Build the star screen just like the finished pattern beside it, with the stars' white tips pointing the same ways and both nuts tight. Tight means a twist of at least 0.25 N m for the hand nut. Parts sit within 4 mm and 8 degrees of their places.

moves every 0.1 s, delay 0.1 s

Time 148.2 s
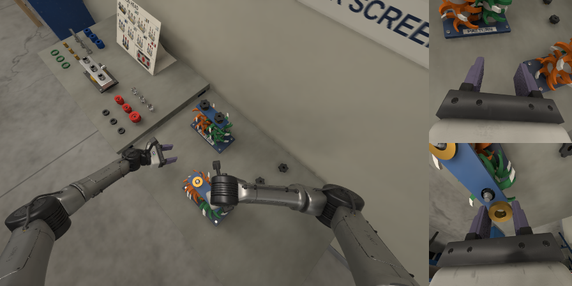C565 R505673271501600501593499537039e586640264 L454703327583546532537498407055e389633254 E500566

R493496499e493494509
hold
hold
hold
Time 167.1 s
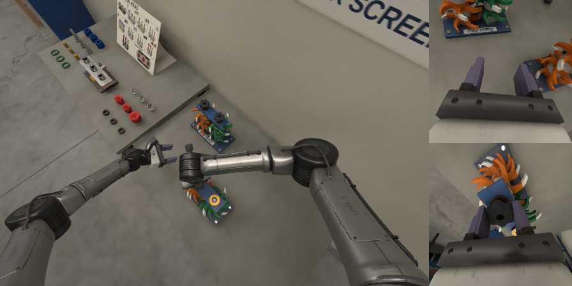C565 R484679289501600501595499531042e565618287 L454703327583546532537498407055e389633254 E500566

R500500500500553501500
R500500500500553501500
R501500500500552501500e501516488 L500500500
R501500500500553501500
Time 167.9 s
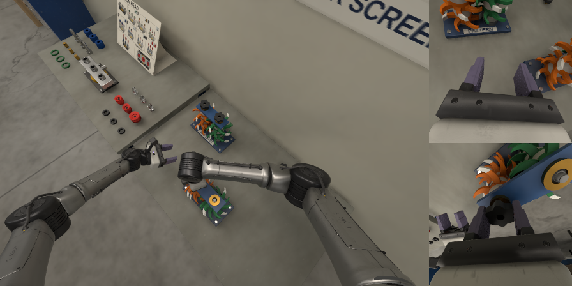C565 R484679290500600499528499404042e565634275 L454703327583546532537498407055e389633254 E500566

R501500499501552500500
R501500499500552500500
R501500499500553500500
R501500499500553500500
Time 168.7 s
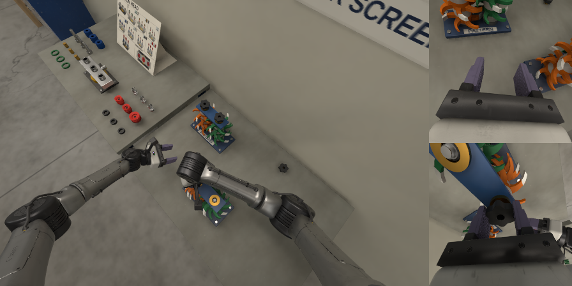C565 R485680290499600500403499476042e557651255 L454703327583546532537498407055e389633254 E500566

R500500499500552500500
R500500499500553500500
R500500499500553500500
R500500499500552500500e478507475
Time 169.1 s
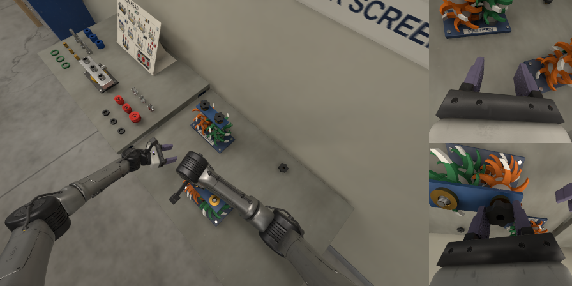C565 R485680289499600500416499554042e549656244 L454703327583546532537498407055e389633254 E500566

R500500499500547500500
R500500499500528500500
hold
hold
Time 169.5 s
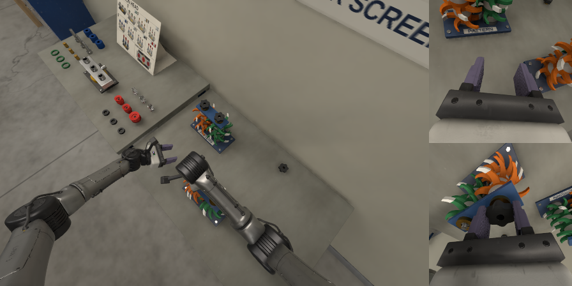C565 R485680289500600501465499594042e541658235 L454703327583546532537498407055e389633254 E500566

hold
R500500499500500500516
hold
hold
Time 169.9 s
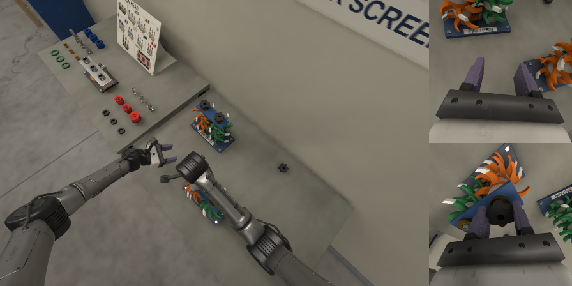C565 R485680289500600501467499594042e540658235 L454703327583546532537498407055e389633254 E500566

hold
hold
R499499500500499500500
R499499501500494500500
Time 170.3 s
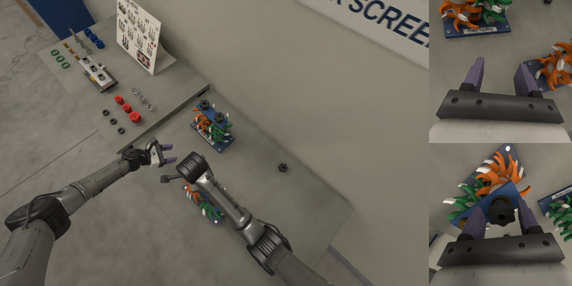C565 R485680289500600501466499594058e540658235 L454703327583546532537498407055e389633254 E500566

R499500501500475500500
R500500500500456500500
R501500500500449500500e525493528
R500500500500448500500
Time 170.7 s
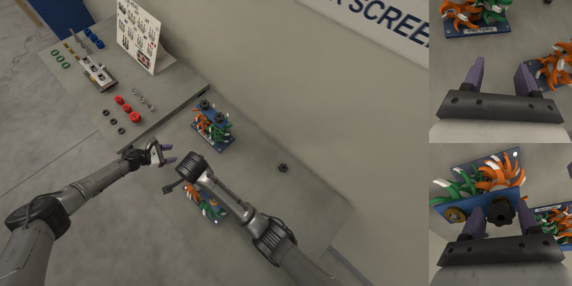C565 R485680289500600501428499569058e545657240 L454703327583546532537498407055e389633254 E500566

R500500500500447500500
R500500500499448500500
R500500500499448500500
R500499500500448500500
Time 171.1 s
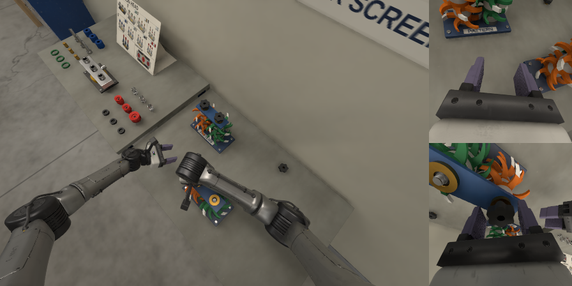C565 R485680290500600500400500496058e554653252 L454703327583546532537498407055e389633254 E500566

R500499500500448500500
R500500501499448500500
R500500501499448500500e512480525
R500500500500448500500
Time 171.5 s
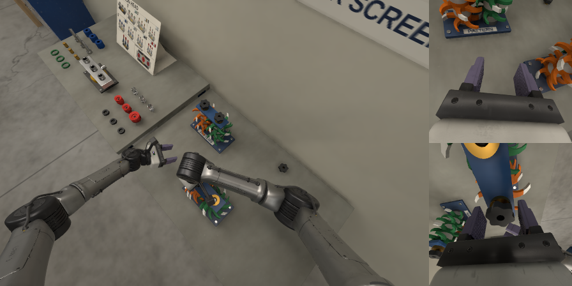C565 R485680290500600500434500425058e561646262 L454703327583546532537498407055e389633254 E500566

R500500500500448500500
R500500500499447500500
R500499500499448500500
R500499500500448500500
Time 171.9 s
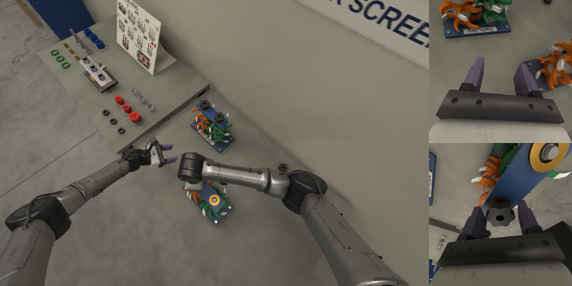C565 R484680290500600500508500400058e564637272 L454703327583546532537498407055e389633254 E500566

R500500500500448500500
R500500500500447500500
R500500500500447500500
R500500500499448500500
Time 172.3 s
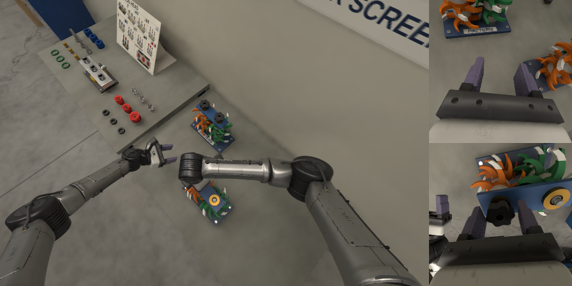C565 R484680290501600500578500437058e565629279 L454703327583546532537498407055e389633254 E500566

R500500500499448500500
R500499500500448500500
R500499500500447500500
R500500500500447500500
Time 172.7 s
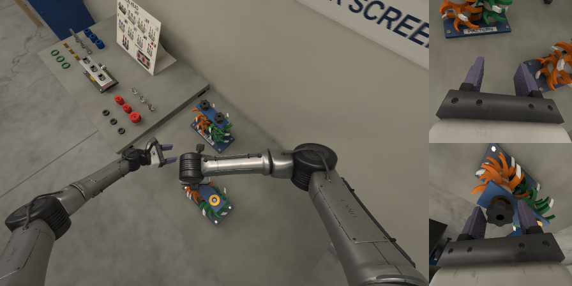C565 R484680289501600500599499512058e565621285 L454703327583546532537498407055e389633254 E500566

R500500500500448500500
R500500500499453500500
R500499500499472500500
hold
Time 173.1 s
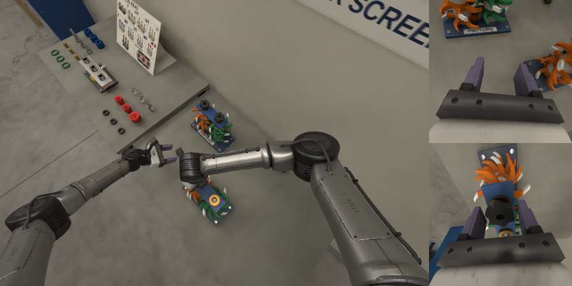C565 R484680289501600500566499575058e564613290 L454703327583546532537498407055e389633254 E500566

R500500500
hold
R500500500500500500476
hold
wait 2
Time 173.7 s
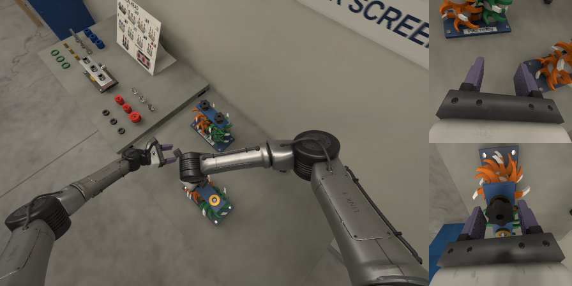C565 R484680289501600500564500577058e563612290 L454703327583546532537498407055e389633254 E500566

hold
hold
hold
hold
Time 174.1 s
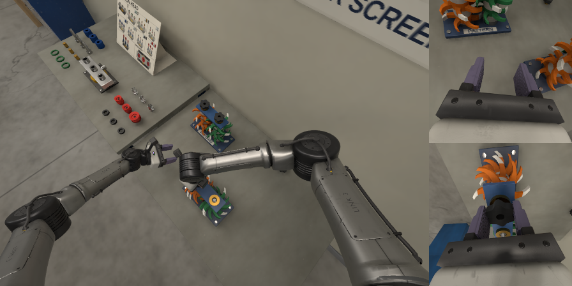C565 R484680289501600500564500577042e563612290 L454703327583546532537498407055e389633254 E500566

R500500500500505500500
R500501500500525500500
R500501500500544500500
R500501500500551500500
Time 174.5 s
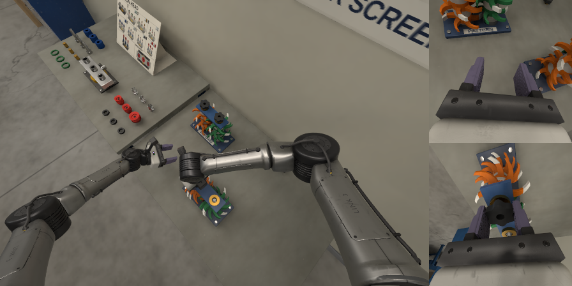C565 R484680289501600500582499558042e564614289 L454703327583546532537498407055e389633254 E500566

R500501500500553500500
R500501501501553500500
R500501501501552500500
R501500501500553500500
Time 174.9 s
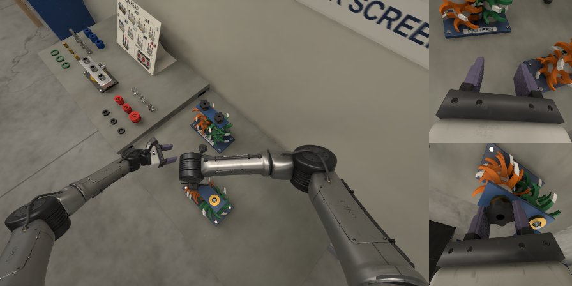C565 R484680289500600500598500482042e565622285 L454703327583546532537498407055e389633254 E500566

R501500500500553500500
R501500500500553500500
R501500500500552500500
R501500500500552500500
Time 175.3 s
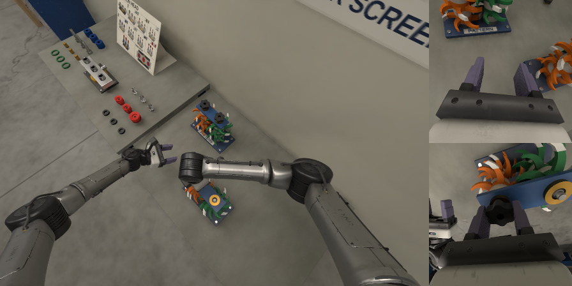C565 R484680290500600500555500416042e566630278 L454703327583546532537498407055e389633254 E500566

R501500500500552500500
R501500500500553500500
R501500500500553500500
R501500499500552500500
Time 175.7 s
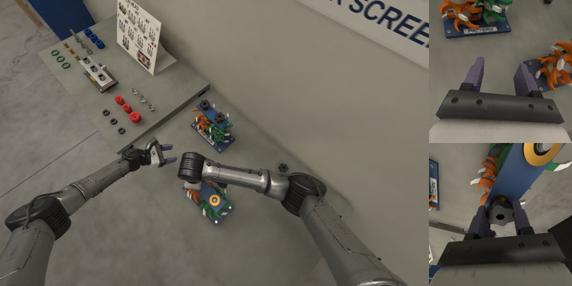C565 R484680290500600500477500403042e564639271 L454703327583546532537498407055e389633254 E500566

R501500499500552500500
R501500499500552500500
R501500499500552500500e490516479
R501500498500553500500
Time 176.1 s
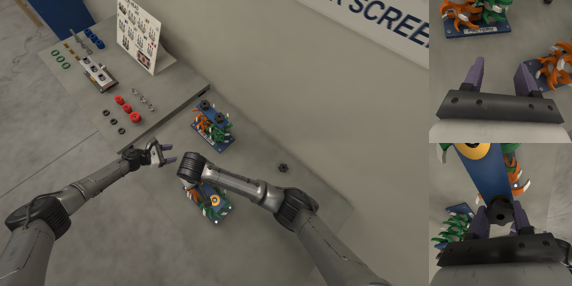C565 R485680290499600500414500448042e560647261 L454703327583546532537498407055e389633254 E500566

R501500498500553500500
R501500498500552500500
R500500498500552500500
R500500498500553500500e481511475
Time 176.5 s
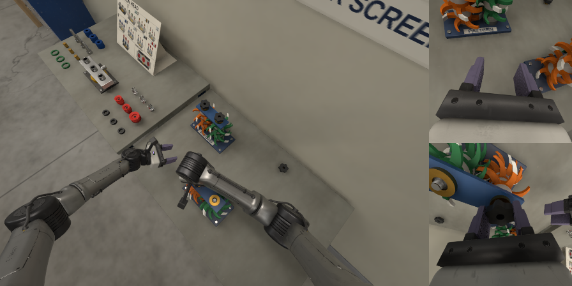C565 R485680290500600500403500526042e554653250 L454703327583546532537498407055e389633254 E500566

R500500499500553500500
R500500499500552500500
R500500499500547500500
R500500499500528500500
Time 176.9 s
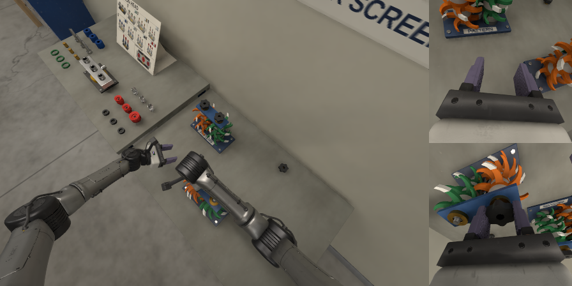C565 R485680289500600501451500587042e545658239 L454703327583546532537498407055e389633254 E500566

hold
R500500499500501500500
hold
R500500499500500500516
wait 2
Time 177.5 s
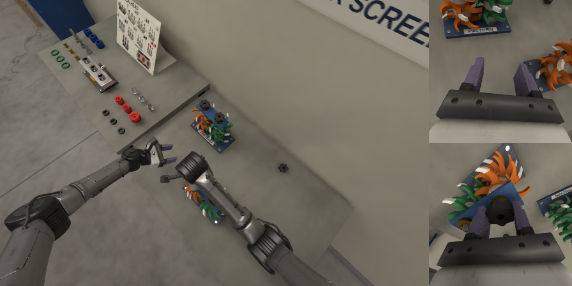C565 R485680289500600501466500594042e541658235 L454703327583546532537498407055e389633254 E500566

hold
hold
hold
R499500500500494500500
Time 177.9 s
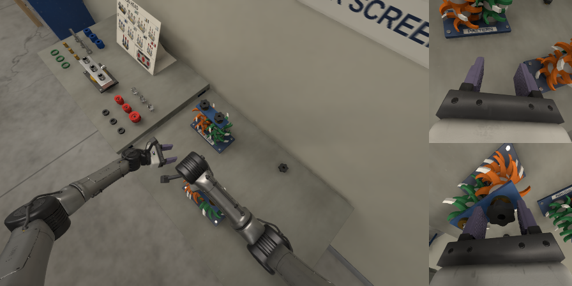C565 R485680289500600500466500594058e541658235 L454703327583546532537498407055e389633254 E500566

R499500500500475500500e514497514
R500500501500457500500
R501500502500449500500
R500500500499447501500
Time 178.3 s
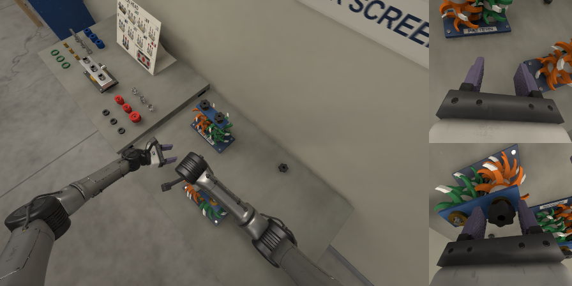C565 R485680289500600501436500576058e546657241 L454703327583546532537498407055e389633254 E500566

R500499499499447500500e521489528
R500499500500448500500
R500500501500448500500
R499500500499448500500
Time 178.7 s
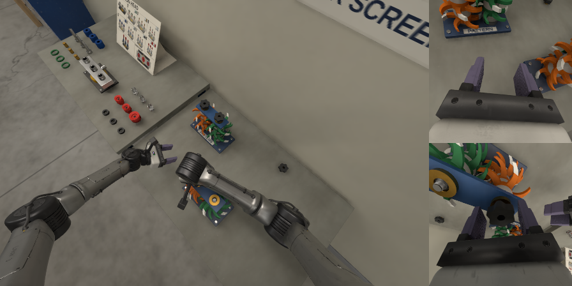C565 R486680289500600500400500506058e555653252 L454703327583546532537498407055e389633254 E500566

R500500500499448500500
R500500500500448500500
R500500500500447500500
R500499500499448500500
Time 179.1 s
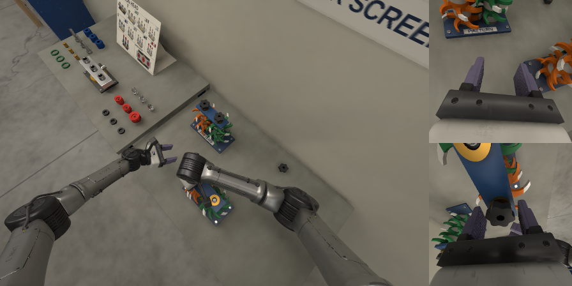C565 R485680290500600500427500432058e561646263 L454703327583546532537498407055e389633254 E500566

R500499500499448500500e509479523
R500500500500448500500
R500500501500448500500
R500500500499448500500
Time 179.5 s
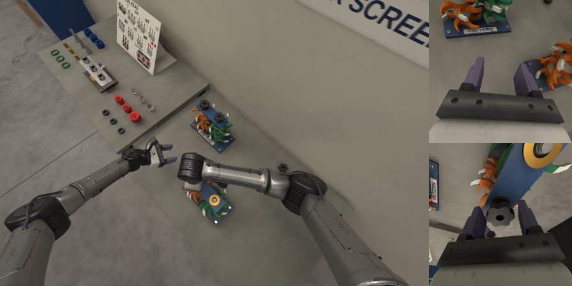C565 R484680290500600500498500400058e564637273 L454703327583546532537498407055e389633254 E500566

R501500500499447500500
R501500500500447500500
R500499500500448500500
R500499500500448500500
